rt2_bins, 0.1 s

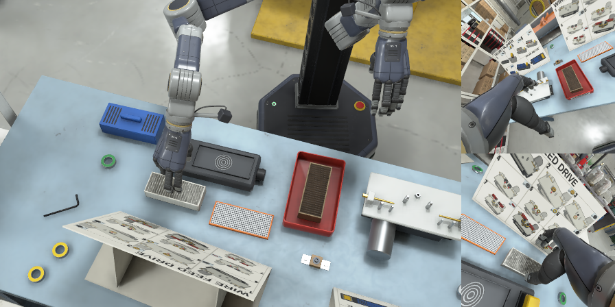R 635 -452 999, 0 0 -100, 96 -27 0, 73, tips 15 3 125, 24 90 125, 6 91 126, -10 41 66, -22 39 59. L 476 -4 1141, 0 0 -100, -100 0 0, 96, tips 15 12 123, 21 -106 124, 4 -106 125, -13 -107 122, -28 -104 102. Camera 1210 -299 2165, -48 -3 -88, -4 100 -1

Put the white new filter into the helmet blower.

0 128 122 122 128 128 128 61 128 128 128 128 128 128 128 128 128 128 128 128 128 128 128 128 128 128 128 128 128 0 128 128 128 128 128 128 128 128 128 128 128 128 128 128 128
